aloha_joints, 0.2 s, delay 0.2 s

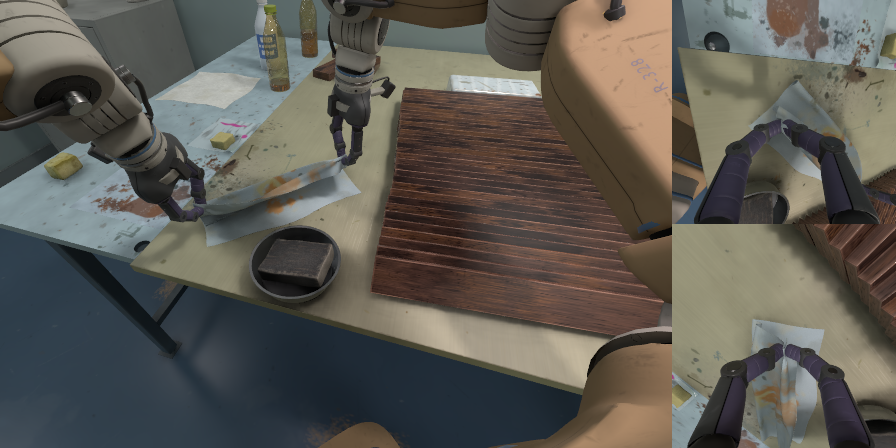R joints 123 18 -124 55 -76 30 -54, 560 -302 842, 15 1 -99, -99 0 -15, 0, tips 0 -7 146, 0 7 146. L joints 122 -13 -119 56 -56 25 -51, 550 -19 843, 32 -20 -93, 71 -60 38, 0, tips 0 5 146, 0 -7 148. Torso joints 309. Camera 120 -40 1178, 61 -34 -72, -48 -88 0
[2.137, -0.224, -2.070, 0.984, -0.975, 0.436, -0.892, 0.00, 0.000, 0.005, 0.146, 0.000, -0.007, 0.148, 2.140, 0.310, -2.171, 0.964, -1.318, 0.528, -0.937, 0.00, 0.000, -0.007, 0.146, 0.000, 0.007, 0.146, 0.309]

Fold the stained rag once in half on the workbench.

[2.111, -0.223, -2.065, 1.052, -0.979, 0.403, -0.885, 0.00, 0.000, -0.029, 0.122, 0.000, 0.041, 0.106, 2.098, 0.276, -2.215, 0.908, -1.341, 0.595, -0.978, 0.00, 0.000, 0.027, 0.122, 0.000, -0.039, 0.109, 0.309]
